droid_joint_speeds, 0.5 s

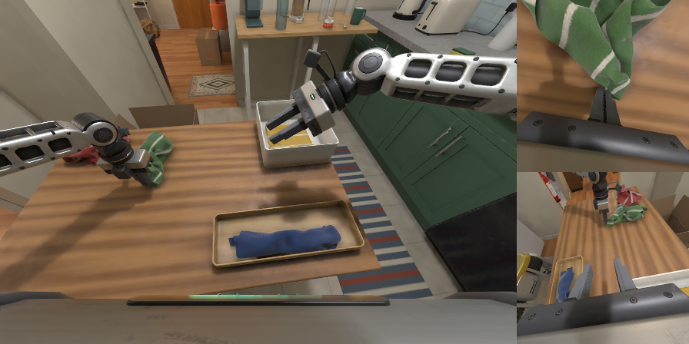R joints 91 47 -99 102 138 -47 -66, 426 -36 1067, -11 81 -58, 99 13 0, 38. L joints 66 68 -87 99 78 -72 36, 409 359 877, 0 0 -100, 6 -100 0, 2. Torso joints 476. Base. Head 0 54. Camera 113 0 1339, 58 0 -81, 0 -100 0

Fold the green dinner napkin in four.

[0.00, 0.00, 0.00, 0.00, 0.00, 0.00, 0.00, 0.65, 0.15, 0.08, 0.12, 0.21, 0.08, -0.24, -0.01, 1.00, 0.000, 0.000, 0.000, 0.000, 0.00, 0.00]
